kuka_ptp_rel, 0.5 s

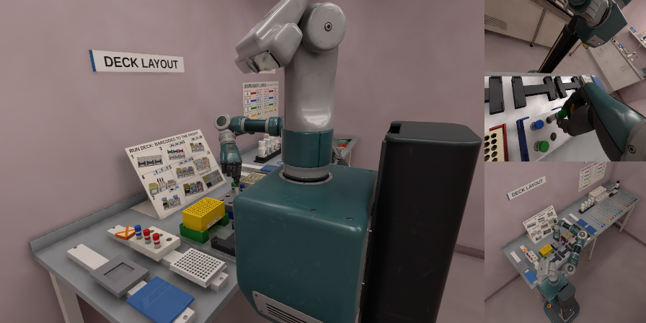R joints 113 67 -112 81 131 -110 -117, 434 -365 136, 0 1 -100, -70 71 1, 6, tips 16 32 125, 16 60 125, 7 45 64, -10 43 57, -21 41 52. Torso joints 596. Base. Camera -66 356 489, 52 -80 -30, -84 -54 -4

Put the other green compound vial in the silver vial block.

PTP_REL {A1 -1.73, A2 0.14, A3 -0.06, A4 -0.10, A5 -0.76, A6 1.34, A7 -1.19}
GRIP(0.0)
